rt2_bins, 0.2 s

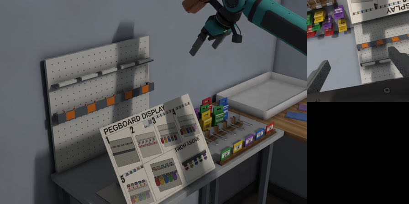R 608 108 1280, 56 9 -83, -17 99 0, 110. Camera -416 1041 1672, 75 -53 -40, -57 -82 0

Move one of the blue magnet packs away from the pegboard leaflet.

0 128 130 129 129 128 130 0
